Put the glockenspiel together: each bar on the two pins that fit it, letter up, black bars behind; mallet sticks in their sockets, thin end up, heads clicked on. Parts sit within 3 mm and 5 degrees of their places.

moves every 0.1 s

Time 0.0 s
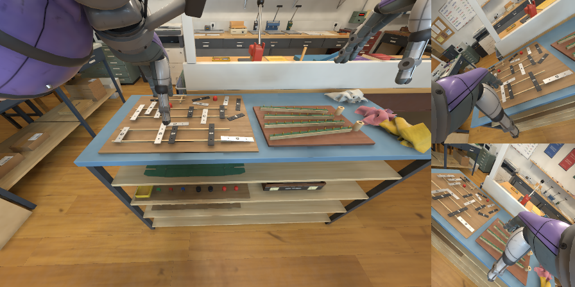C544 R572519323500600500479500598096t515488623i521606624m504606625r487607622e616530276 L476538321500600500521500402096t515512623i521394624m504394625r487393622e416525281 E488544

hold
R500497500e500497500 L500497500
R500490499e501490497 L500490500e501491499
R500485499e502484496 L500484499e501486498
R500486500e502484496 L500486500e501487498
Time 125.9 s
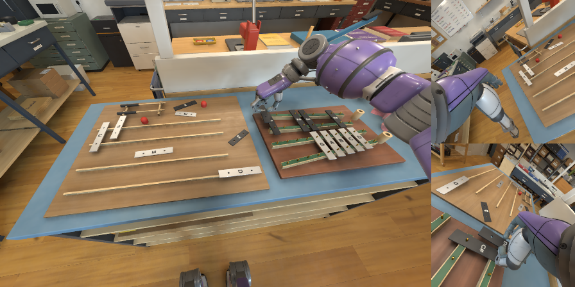C552 R547589359501600500400501493010t518529607i518563608m507545562r490543556e597540294 L383537280500600500514500401096t515512623i521394624m504394625r487393622e381526192 E492552

R541500478500494500500
R529505484500496500500
R516505491
hold
hold
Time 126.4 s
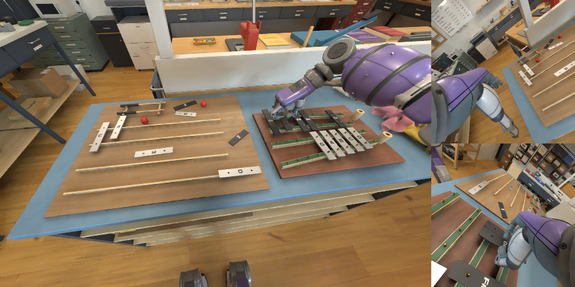C552 R563590350501600501401501486010t518529607i518563608m507545562r490543556e605540287 L383537280500600500514500401096t515512623i521394624m504394625r487393622e381526192 E492552

hold
R500503500499500499500
R500505499
R499506499
R499505500
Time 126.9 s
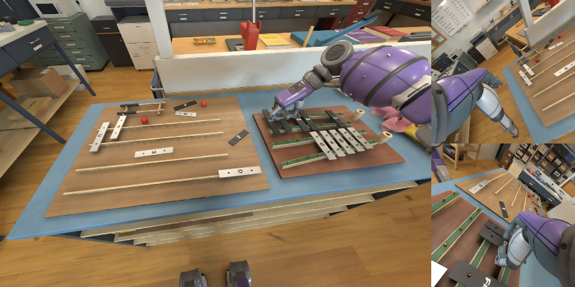C552 R563591350502600500401502486010t518529607i518563608m507545562r490543556e604540287 L383537280500600500514500401096t515512623i521394624m504394625r487393622e381526192 E492552

R500506500
R500507500500501500500
R500505500
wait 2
Rt500506497i501494497
R500499500t500502499i500498499
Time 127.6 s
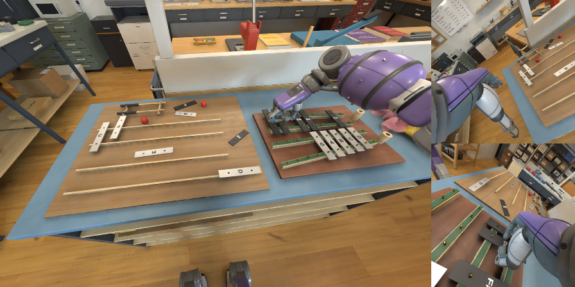C552 R563594350502600500401502487010t518529607i518563608m507545562r490543556e604541287 L383537280500600500514500401096t515512623i521394624m504394625r487393622e381526192 E492552

R500498500t500499500i500501500
R500497500t500498500
R500494500t500497500i500502500
R500491500t499496500i499505500m500499504r500499503
R500488500t499498500m500498507r500499505
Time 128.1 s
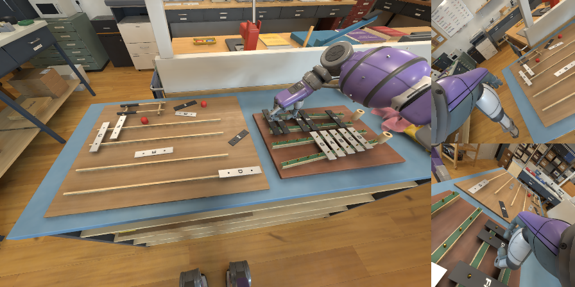C552 R563591350502600500401502486016t517525607i517567608m507544565r490542557e604540287 L383537280500600500514500401096t515512623i521394624m504394625r487393622e381526192 E492552

R499486501t500500499m500499508r500499506
R491485503500502500500m500500506r500499506
R480487507500505500500m500500504r500499505e495493506
R464492512500512500500m500500503
R450498517500519500500
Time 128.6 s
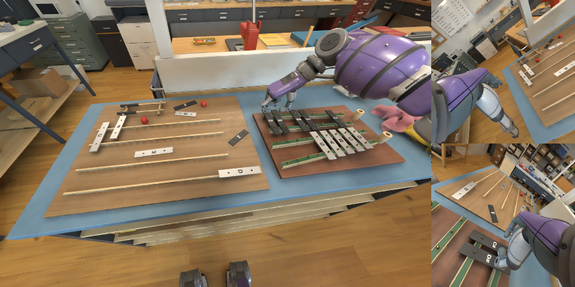C552 R553585354502600499400502498016t517525606i517569608m507543573r490541565e602538290 L383537280500600500514500401096t515512623i521394624m504394625r487393622e381526192 E492552

R443503519500522500500
R439504521501522501500
R438504521501522501500e474500518
R439505521501522501500r500500501e470497520
R439504520501522501500
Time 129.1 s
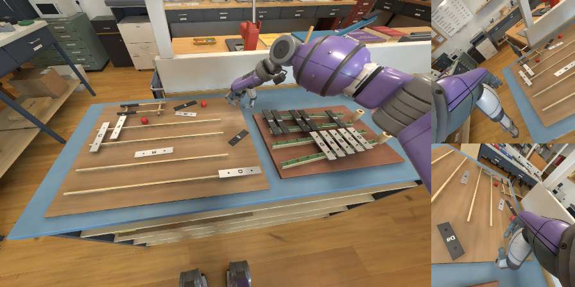C552 R522587364502600498407502536016t517525606i517569608m507543574r490541566e590538299 L383537280500600500514500401096t515512623i521394624m504394625r487393622e381526192 E492552

R439505520501522501500
R439504521501522500500
R439505521501522500500
R437505521501522500500
R440505521502522500500e440495511
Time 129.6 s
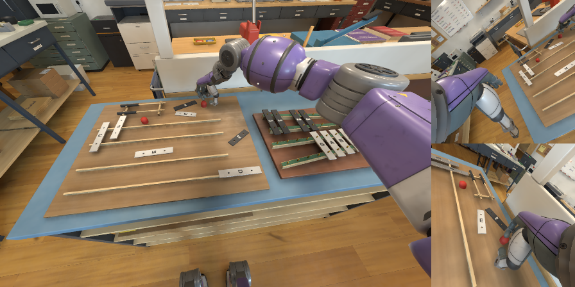C552 R491589375501600498427502568016t517525606i517569608m507543574r490541566e566538308 L383537280500600500514500401096t515512623i521394624m504394625r487393622e381526192 E492552

R441505520502522500500e433494507
R444505519502522500500
R455507515502517500500
R468510511501511500500
R484508507501506500500
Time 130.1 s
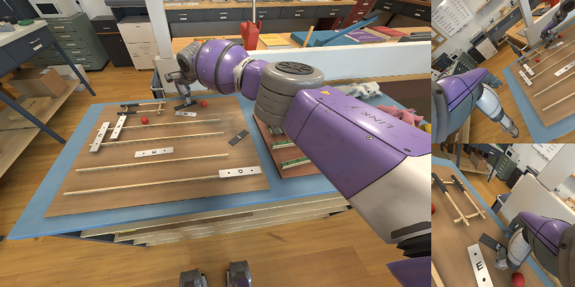C552 R468593383500600499449501586016t517525606i517569608m507543574r490541566e533537308 L383537280500600500514500401096t515512623i521394624m504394625r487393622e381526192 E492552

R494503503
hold
hold
R501508500
R501516500501499500500
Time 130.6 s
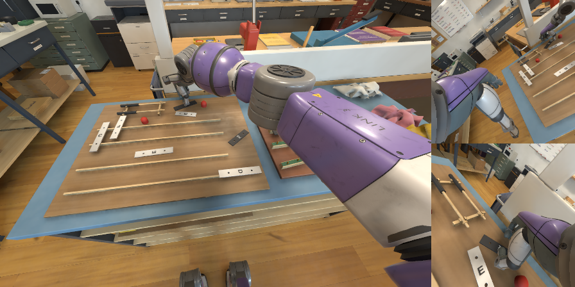C552 R468595383500600500450500587016t517525606i517569608m507543574r490541566e530538307 L383537280500600500514500401096t515512623i521394624m504394625r487393622e381526192 E492552

R501517499
R501512500
R500509500
R500509500
R499506500
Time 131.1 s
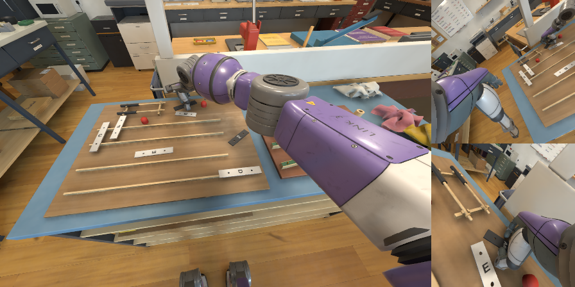C552 R468601383500600500450500586016t517525606i517569608m507543574r490541566e529541306 L383537280500600500514500401096t515512623i521394624m504394625r487393622e381526192 E492552

hold
hold
hold
Rt500505500i500495500
hold
Ri500495500
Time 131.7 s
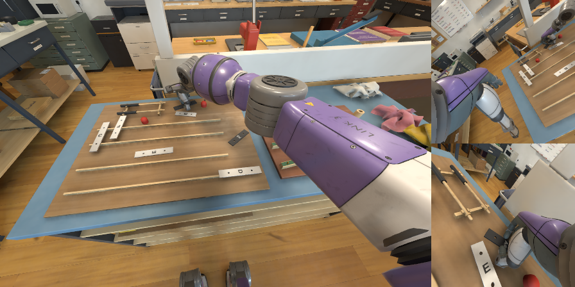C552 R468601383500600500450500586010t517529606i517565608m507543574r490541566e528542306 L383537280500600500514500401096t515512623i521394624m504394625r487393622e381526192 E492552

Rt500501500i501495500
Rt500499499i500498499r500500499
Rt500503498i501496497m500500497r500500497
Rt501506497i501494496
Rm500500497r500500497
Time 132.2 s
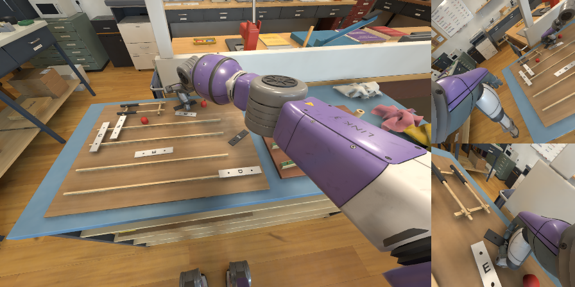C552 R468601383500600500450500586010t517529606i518564608m507543572r490541564e528542306 L383537280500600500514500401096t515512623i521394624m504394625r487393622e381526192 E492552

Rt501507497i502492497m500500497r500500497
R500500500i501492497m500500497r500500497
Rm500500497r500500497
R500499500
Rt500506497m500500497r500501497
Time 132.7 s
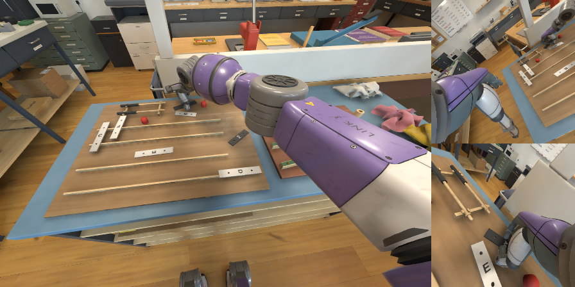C552 R468601383500600500450500586010t518529607i518564608m507543567r490541559e529542306 L383537280500600500514500401096t515512623i521394624m504394625r487393622e381526192 E492552

hold
R501496500m500500497r500501498
R501492500
R500488500m500501498r500501499
R499487500
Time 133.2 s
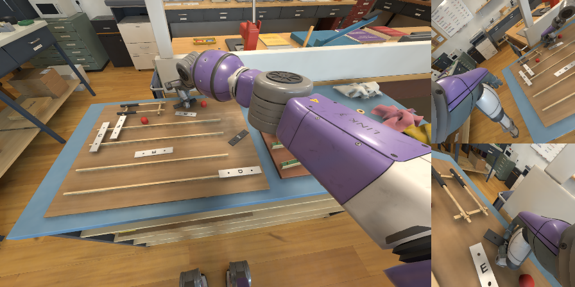C552 R468597383500600501450500586010t518529607i518564608m507544563r490542556e530540307 L383537280500600500514500401096t515512623i521394624m504394625r487393622e381526192 E492552

R500488500
hold
hold
hold
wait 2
R500490500
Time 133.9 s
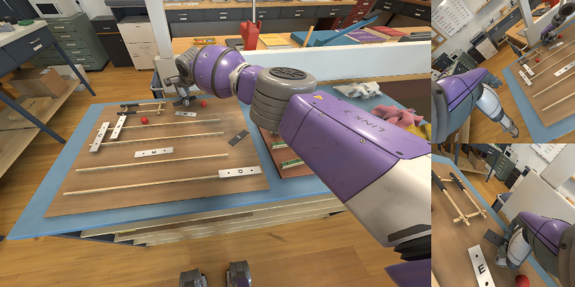C552 R468595383500600500450500586010t518529607i518564608m507544563r490543556e531539307 L383537280500600500514500401096t515512623i521394624m504394625r487393622e381526192 E492552

R500482500
R500484500
hold
hold
hold
B500499500
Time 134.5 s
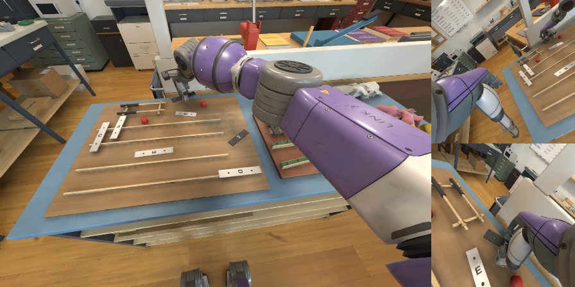C552 R468590383500600500450500586010t518529607i518564608m507544563r490543556e532536308 L383537280500600500514500401096t515512623i521394624m504394625r487393622e381526192 E492552

B500495500
B500490500
B500484500
B500479500
B500474500
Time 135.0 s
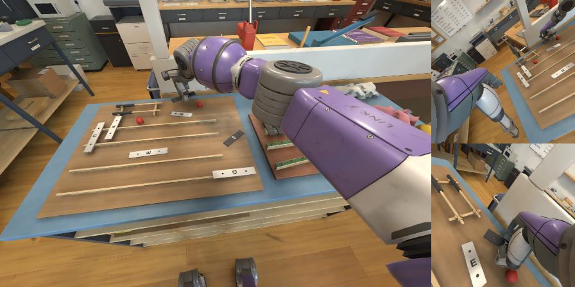C552 R468590383500600500450500586010t518529607i518564608m507544563r490543556e533536308 L383537280500600500514500401096t515512623i521394624m504394625r487393622e383526192 E492552

B501471500
B501467501
B501464501
B500462500
B500461500
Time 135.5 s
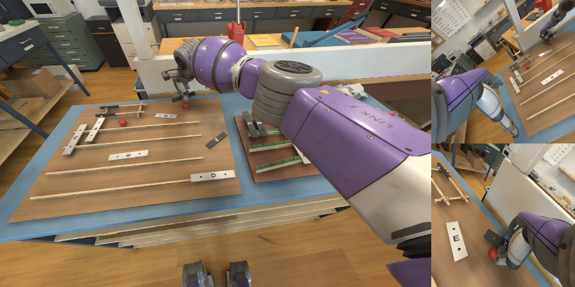C552 R468590383500600500450500586010t518529607i518564608m507544563r490543556e534537308 L383537280500600500514500401096t515512623i521394624m504394625r487393622e384526192 E492552

B500461500
B501462500
B501464500
B500466501
B500469501
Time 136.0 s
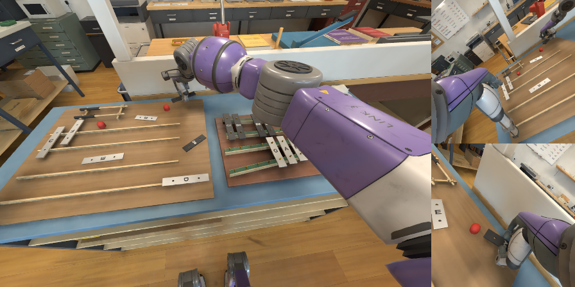C552 R468590383500600500450500586010t518529607i518564608m507544563r490543556e532536307 L383537280500600500514500401096t515512623i521394624m504394625r487393622e381526192 E492552

B500473500
B500477500
B500482500
B501487500
B500493500
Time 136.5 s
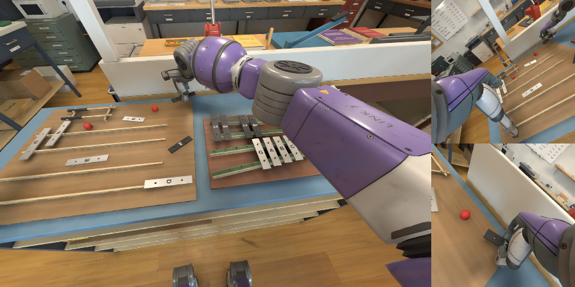C552 R468590383500600500450500586010t518529607i518564608m507544563r490543556e531537308 L383537280500600500514500401096t515512623i521394624m504394625r487393622e381526192 E492552

hold
hold
hold
hold
hold
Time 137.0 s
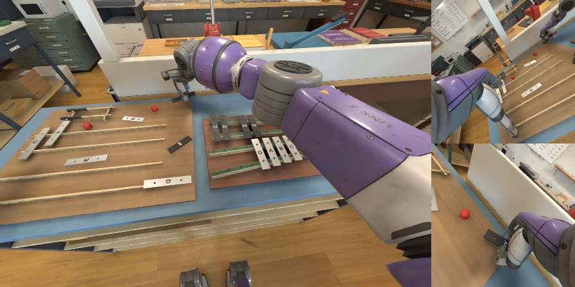C552 R468590383500600500450500586010t518529607i518564608m507544563r490543556e532537308 L383537280500600500514500401096t515512623i521394624m504394625r487393622e381526192 E492552

R510496496500497500500
R521493490500493500500
R537494483500485500500
R548498477500478500500
R556499473499475500500
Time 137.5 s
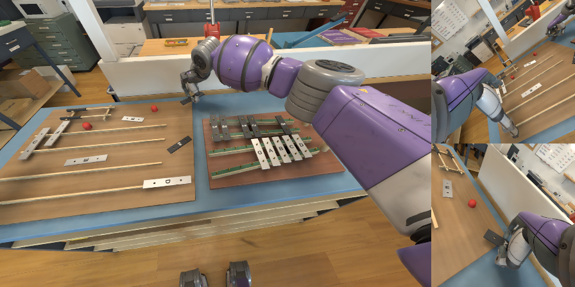C552 R480588377500600501435499576010t518529607i518564608m507544563r490543556e553538310 L383537280500600500514500401096t515512623i521394624m504394625r487393622e381526192 E492552

R558499472499474501500e569505489
R558500471499474501500e563504484
R559500471499474500500
R557500471499474500500
R558500472499474500500
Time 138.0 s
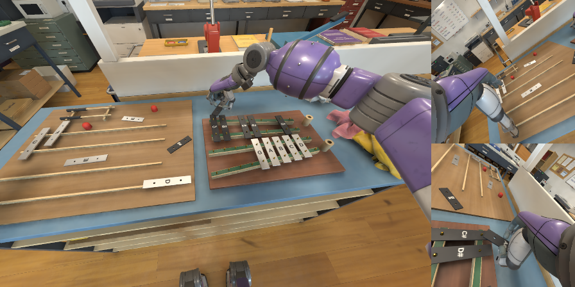C552 R509588362500600502408499540010t518529607i518564608m507544563r490543556e584540301 L383537280500600500514500401096t515512623i521394624m504394625r487393622e381526192 E492552

R559501472499474500500
R559500472498474500500
R558500472498473500500e529498479
R553501474499475500500e524496482
R544504479499480500500
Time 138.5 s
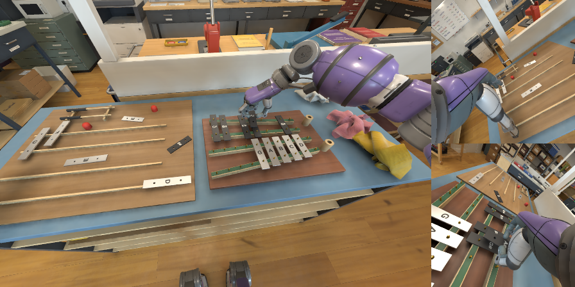C552 R535588350499600501400499501010t518529607i518564608m507544563r490543556e601541290 L383537280500600500514500401096t515512623i521394624m504394625r487393622e381526192 E492552

R531506484499487500500
R516504491
R506501497
hold
Rt499506497m500501500
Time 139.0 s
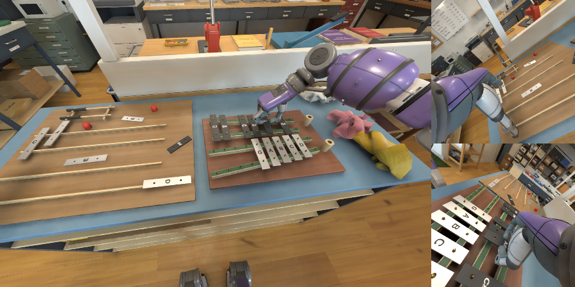C552 R546590344499600500401499485010t518529607i518564608m507544563r490543556e605541287 L383536280500600500514500401096t515512623i521394624m504394625r487393622e381526192 E492552

R500500500500499500500
R500501500500499499500
R501502499500498499500
R501502499
hold
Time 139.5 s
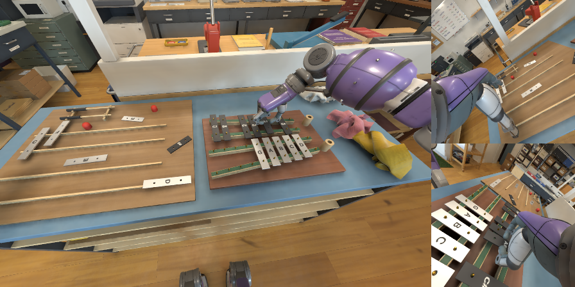C552 R547590344500600500401500483010t517529607i518564608m507545563r490543556e604541287 L383536280500600500514500401096t515512623i521394624m504394625r487393622e381526192 E492552

hold
R499501500500503500500
R499502499500504500500
R500503499500503500500
R500505499
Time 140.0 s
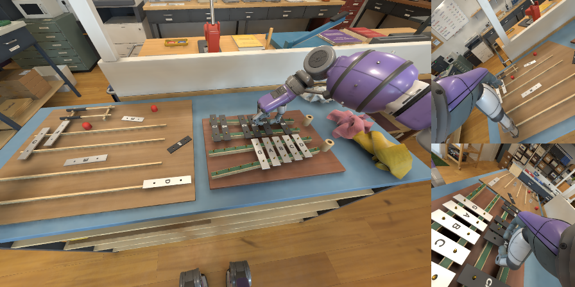C552 R546591344500600500401500487010t517529607i518564608m507545563r490543556e605541286 L383536280500600500514500401096t515512623i521394624m504394625r487393622e381526192 E492552

R500507500
R500508500
R500506500
hold
hold
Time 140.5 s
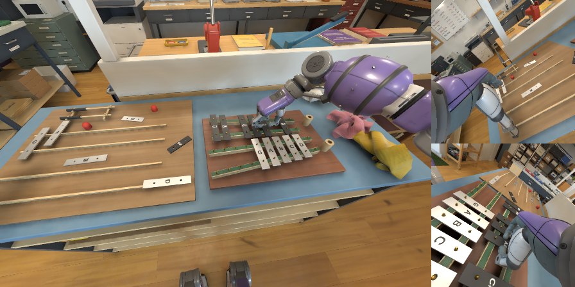C552 R546594344500600500401500487010t517529607i518564608m507545563r490543556e605543286 L383536280500600500514500401096t515512623i521394624m504394625r487393622e381526192 E492552

hold
R500499500t500503498i501496498
Rt501500500i500499500
R500498500t500499500i500501500
R500498500t500498500i500502500
R500494500t499497500i499503500
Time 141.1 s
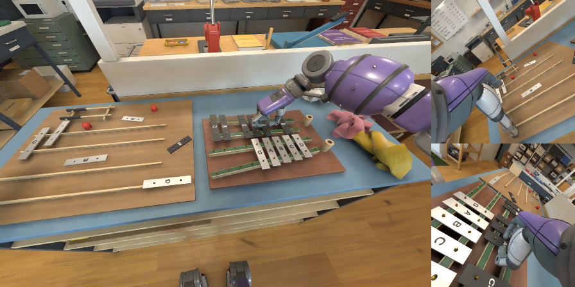C552 R546593344500600500401500487012t517528607i518565608m507545563r490543556e605542286 L383536280500600500514500401096t515512623i521394624m504394625r487393622e381526192 E492552

R500490500t499497500i499504500m500499505r500498504
R500487500t500498500m500498507r500499505
R498486500500501500500m500498508r500499505
R489485498500503500500m500500506r500499505
R477487495500506500500r500499505
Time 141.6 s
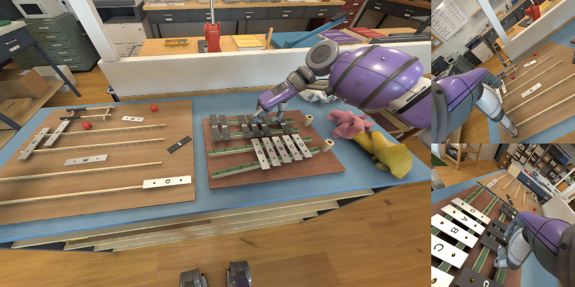C552 R545587343500600500401500489016t517525607i517569608m507543572r490541563e605540286 L383536280500600500514500401096t515512623i521394624m504394625r487393622e381526192 E492552

R460493492500513500500m500500502e498497502
R447500489500520500500e495497505
R438504486500523500500e490500509
R434506485500524501500e483502515
R434505486500523501500
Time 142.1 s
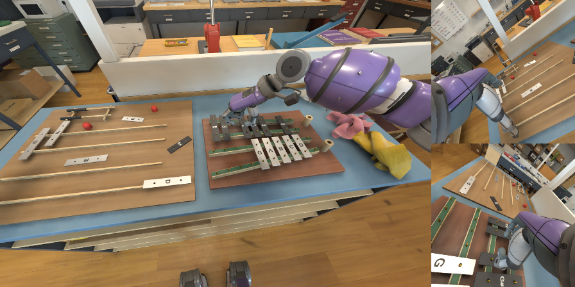C552 R519587338501600500402501521016t517525607i517569608m507543574r490540566e601540291 L383537280500600500514500401096t515512623i521394624m504394625r487393622e381526192 E492552

R433506485500523501500
R433505485501523501500
R433506485501523500500
R434506486501523500500
R438507487500523500500e440511520
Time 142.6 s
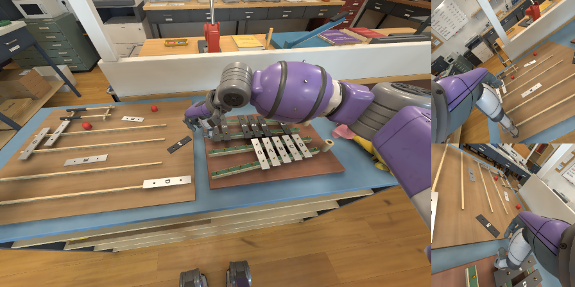C552 R489589331501600499416501554016t517525607i517569608m507543574r490540566e579544303 L383537280500600500514500401096t515512623i521394624m504394625r487393622e381526192 E492552

R450508490501519501500e448510513
R464509493501512500500e461509507
R480508495501506500500e478507503
hold
hold
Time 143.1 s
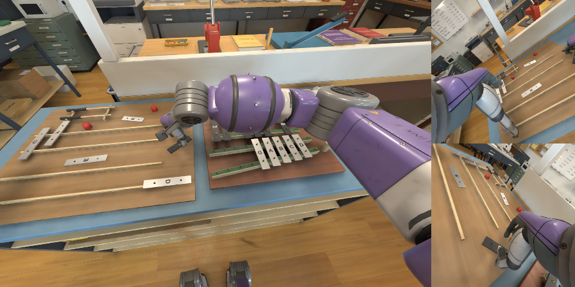C552 R469593327500600500431500572016t517525607i517569608m507543574r490540566e562547307 L383537280500600500514500401096t515512623i521394624m504394625r487393622e381526192 E492552

hold
R500509500
R501516501499500500500
R501517501
R501512501
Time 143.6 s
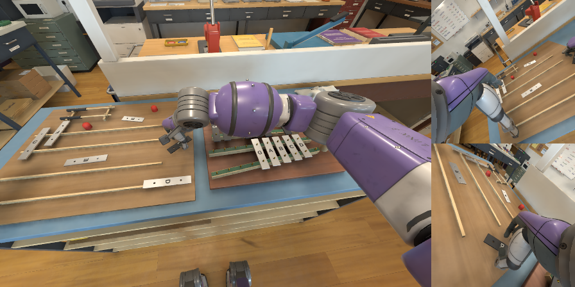C552 R470597328500600499431501572016t517525607i517569608m507543574r490540566e563550306 L383537280500600500514500401096t515512623i521394624m504394625r487393622e381526192 E492552

R500510499
R500509500
R500506500
hold
hold
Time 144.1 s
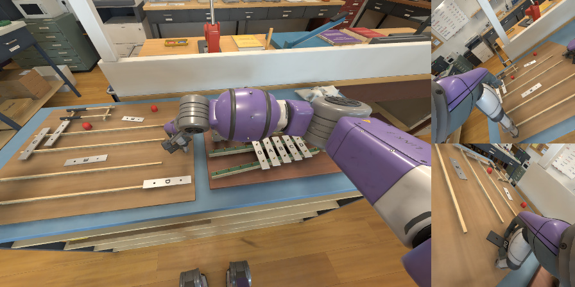C552 R470601328500600500431500572016t517525607i517569608m507543574r490540566e563552305 L383537280500600500514500401096t515512623i521394624m504394625r487393622e381526192 E492552

hold
Rt500503500i500497500
Rt501505500i501495500
Ri501495500
Rt500503500i501495500
Rt500498499i500499499
Rt500500498i500497498r500500499
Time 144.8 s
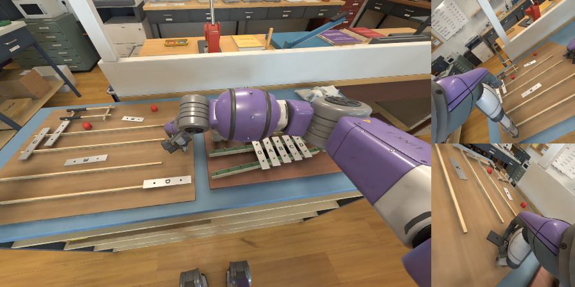C552 R470601328500600499431500572010t517528607i518564608m507543574r490540566e563552305 L383537280500600500514500401096t515512623i521394624m504394625r487393622e381526192 E492552

Rt500502498i500497498m500500497r500500497
Rt500503499i501496499
R500499500t500504499i501495499m500500497r500500497
Rt500504498i501494498m500500497r500500497
R500499500t500506498i501493497m500500497
